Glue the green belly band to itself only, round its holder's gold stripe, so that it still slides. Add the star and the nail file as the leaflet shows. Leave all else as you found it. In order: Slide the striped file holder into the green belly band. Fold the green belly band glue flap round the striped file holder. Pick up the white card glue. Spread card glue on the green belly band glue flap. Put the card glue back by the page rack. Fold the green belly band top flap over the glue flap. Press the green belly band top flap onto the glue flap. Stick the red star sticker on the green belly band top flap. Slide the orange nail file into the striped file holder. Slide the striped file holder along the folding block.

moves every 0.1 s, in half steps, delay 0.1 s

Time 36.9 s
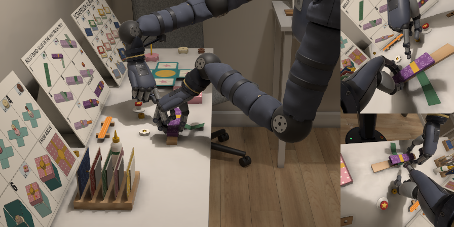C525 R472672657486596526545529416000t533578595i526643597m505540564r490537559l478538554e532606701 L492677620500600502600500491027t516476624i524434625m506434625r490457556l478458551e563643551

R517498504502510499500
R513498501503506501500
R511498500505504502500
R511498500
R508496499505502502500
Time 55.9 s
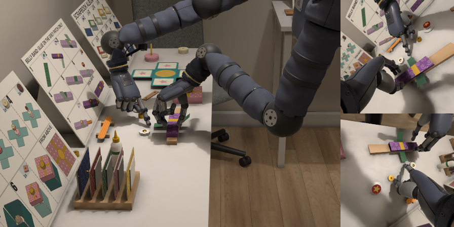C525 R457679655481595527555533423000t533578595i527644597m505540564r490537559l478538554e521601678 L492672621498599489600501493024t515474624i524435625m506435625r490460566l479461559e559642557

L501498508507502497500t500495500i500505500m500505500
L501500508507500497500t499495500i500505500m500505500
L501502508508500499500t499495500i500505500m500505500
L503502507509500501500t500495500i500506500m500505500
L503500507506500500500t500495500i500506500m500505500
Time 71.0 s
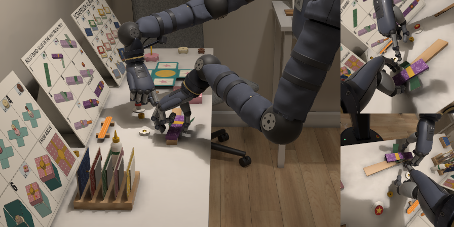C525 R470672652487596526542529414000t533578595i527644596m505540564r490537559l478538554e529606697 L493677619500600500597500477048t515485624i524421625m506422625r490460566l479461560e556640543

hold
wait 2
Lt500496500i500504500m500504500
Lt500495500i500505500m500505500
Lt500495500i500505500
Lt500496500i500504500m500505500
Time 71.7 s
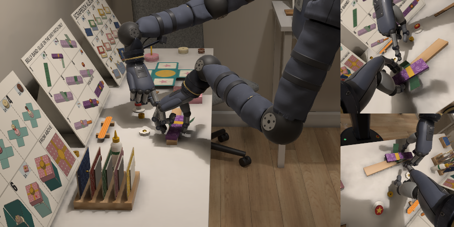C525 R470672652487596526542529414000t533578595i527644596m505540564r490537559l478538554e529606697 L493677619500600500597500477040t515481624i524426625m506426625r490460566l479461560e556640543

Lt500496500i500504500m500505500
Lt500496500i500504500m500505500
Lt500496500i500504500m500505500
Lt500495500i500504500m500505500
Lt499500500i500504500m500499500
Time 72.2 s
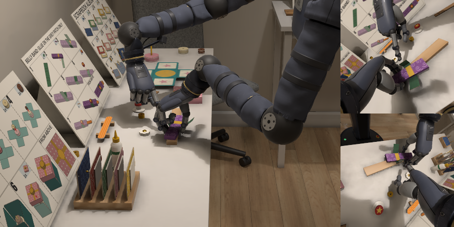C525 R470672652487596526542529414000t533578595i527644596m505540564r490537559l478538554e529606697 L493677619500600500597500477029t515477625i524432625m506432626r490460566l479461560e556640543

Lt500501500i500504500m500499500
Lt500495499i500501500m500503499
Lt501489498i499502500m500506499r500500498l500500498
Lt501485497i499503499m500507498r500500497
Li499505498r500500497l501500497
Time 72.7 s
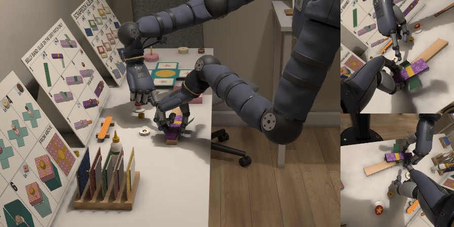C525 R470672652487596526542529414000t533578595i527644596m505540564r490537559l478538554e529606697 L493677619500600500597500477028t515476625i523433626m506432626r490460565l479461558e556640543

Li500506498m500507498r500500497
Lr500500497l501499497
Lr500500497
hold
Lt501487497r500500497l500500498
hold
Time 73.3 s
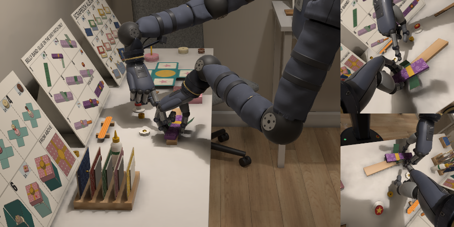C525 R470672652487596526542529414000t533578595i527644596m505540564r490537559l478538554e529606697 L493677619500600500597500477027t515475625i524433625m507433626r490460560l479460554e556640543

hold
Lr500499498l500499498
hold
L498500501500496500500
L498500501500494500500r499499499l500499499
L498500501500492500500
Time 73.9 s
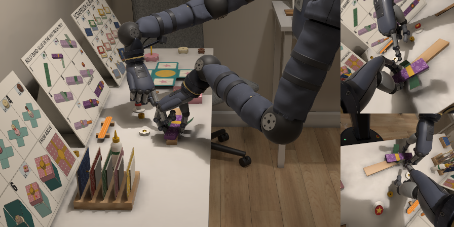C525 R470672652487596526542529414000t533578595i527644596m505540564r490537559l478538554e529606697 L493677619500600500598500479027t515475625i524433625m507433626r490459557l478459551e556640544

L497500499500492500500
L497500499500492500500r500498499
L499500498500490500500
L500500500497490499500
L498500501497492499500
